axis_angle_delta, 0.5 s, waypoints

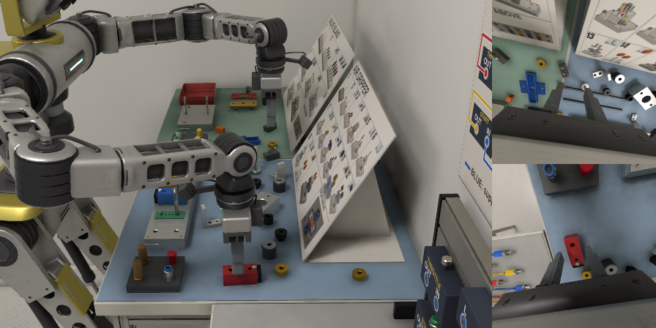R 479 -315 49, 0 0 -100, -14 99 0, 41. L 518 148 127, 0 0 -100, 6 -100 0, 39. Base. Camera 583 -1149 676, -9 88 -46, 100 8 -3

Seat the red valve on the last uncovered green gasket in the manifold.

right position: 0.1 0.0 -2.5; rotation: -0.22 -0.65 0.73 0.1
left position: 0.0 0.0 0.0; rotation: 0.57 0.27 0.78 0.1
base: 0.0 0.0 0.0
